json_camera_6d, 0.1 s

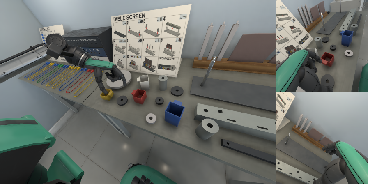R 308 -91 25, 18 65 74, 47 -72 51, 96, tips 15 -12 123, 21 106 124, 4 106 125, -13 107 122, -28 104 102. L -95 -20 381, 32 85 41, -91 40 -12, 47, tips 15 -4 124, 15 -89 125, 6 -44 74, -10 -40 66, -21 -39 59. Base. Head 30 30. Camera 351, -18 -64 -74
{"right": {"position": [0.308, -0.091, 0.025], "rotation": [-0.866, -0.250, 0.433, 0.465, -0.722, 0.512], "gripper": 0.096, "thumb": [0.015, -0.012, 0.123], "index": [0.021, 0.106, 0.124], "middle": [0.004, 0.106, 0.125], "ring": [-0.013, 0.107, 0.122], "little": [-0.028, 0.104, 0.102]}, "left": {"position": [-0.095, -0.020, 0.381], "rotation": [0.266, 0.338, -0.903, -0.910, 0.398, -0.119], "gripper": 0.047, "thumb": [0.015, -0.004, 0.124], "index": [0.015, -0.089, 0.125], "middle": [0.006, -0.044, 0.074], "ring": [-0.010, -0.040, 0.066], "little": [-0.021, -0.039, 0.059]}, "base": [0.000, 0.000, 0.000], "head": [0.524, 0.523]}

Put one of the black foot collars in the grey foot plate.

{"right": {"position": [0.308, -0.091, 0.025], "rotation": [-0.866, -0.250, 0.433, 0.465, -0.722, 0.512], "gripper": 0.096, "thumb": [0.015, -0.012, 0.123], "index": [0.021, 0.106, 0.124], "middle": [0.004, 0.106, 0.125], "ring": [-0.013, 0.107, 0.122], "little": [-0.028, 0.104, 0.102]}, "left": {"position": [-0.095, -0.016, 0.386], "rotation": [0.263, 0.339, -0.903, -0.912, 0.393, -0.118], "gripper": 0.047, "thumb": [0.015, -0.004, 0.124], "index": [0.015, -0.089, 0.125], "middle": [0.006, -0.044, 0.074], "ring": [-0.010, -0.040, 0.066], "little": [-0.021, -0.039, 0.059]}, "base": [0.000, 0.000, 0.000], "head": [0.523, 0.523]}
